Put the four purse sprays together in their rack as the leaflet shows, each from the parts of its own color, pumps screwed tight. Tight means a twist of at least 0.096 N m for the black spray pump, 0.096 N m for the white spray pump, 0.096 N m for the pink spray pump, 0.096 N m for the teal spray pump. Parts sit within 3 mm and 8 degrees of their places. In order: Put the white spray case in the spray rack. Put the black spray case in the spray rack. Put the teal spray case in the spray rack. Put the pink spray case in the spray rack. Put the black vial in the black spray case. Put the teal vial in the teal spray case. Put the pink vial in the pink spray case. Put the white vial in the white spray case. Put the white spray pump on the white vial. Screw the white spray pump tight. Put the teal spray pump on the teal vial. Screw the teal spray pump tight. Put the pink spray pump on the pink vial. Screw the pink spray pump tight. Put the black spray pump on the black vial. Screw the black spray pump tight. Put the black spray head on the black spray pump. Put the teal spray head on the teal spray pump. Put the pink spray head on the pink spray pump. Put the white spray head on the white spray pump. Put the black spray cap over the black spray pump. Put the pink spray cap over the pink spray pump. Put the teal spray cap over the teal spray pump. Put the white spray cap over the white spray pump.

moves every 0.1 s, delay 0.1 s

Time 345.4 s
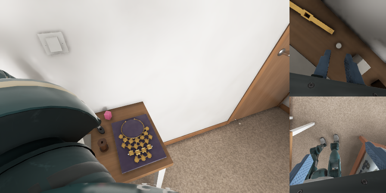C542 R607558252500600500574500432110e604489178 L387656369485598513566500575030e402540318 E542542

L494525507499499499500
L496519505
L498513501
L499509499e505509503
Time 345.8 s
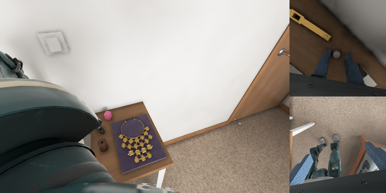C542 R607558252500600500574500432110e604488178 L385666371486598512565500576030e412549328 E542542

L500507500e502507500
hold
hold
L501500500
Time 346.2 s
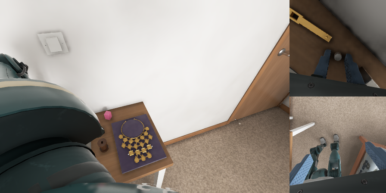C542 R607558252500600500574500432110e604489178 L385668371486598512565500576030e413551328 E542542

L500500500500500500470
L500500500
hold
hold
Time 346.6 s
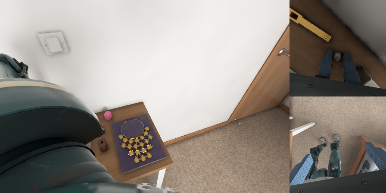C542 R607558252500600500574500432110e604489178 L385668371486598512565500576015e413551328 E542542

hold
hold
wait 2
L500484500
L500467500
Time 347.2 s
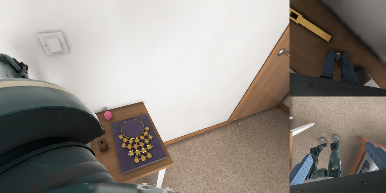C542 R607558252500600500574500432110e604489178 L386668371486598512565500576014e413551328 E542542

L500454499
L500449498e477465470
L497448497
L494447494
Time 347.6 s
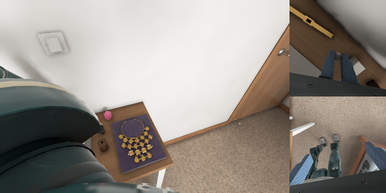C542 R607558252500600500574500432110e604489178 L385647371486598512565500576014e403538318 E542542

L492448491
L491448490
L491448490
L491449489
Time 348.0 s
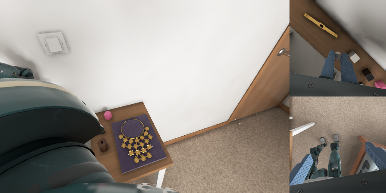C542 R607558252500600500574500432110e604489178 L381624367485598512565500576014e397524304 E542542

L491450489
L491449490e498481471
L492449491500499499500
L492450491e500487475
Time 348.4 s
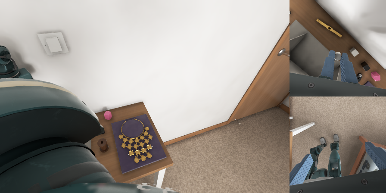C542 R607558252500600500574500432110e604489178 L377601362486598512565500576014e396513291 E542542

L493454492e501490479
L494461493e502491485
L496477496e502494492
L498493499
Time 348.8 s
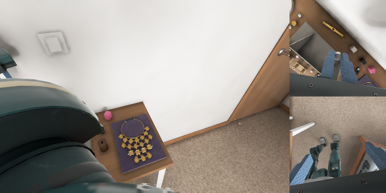C542 R607558252500600500574500432110e604489178 L374582358486598512565500576014e396507281 E542542

hold
hold
B500500501
B501499508
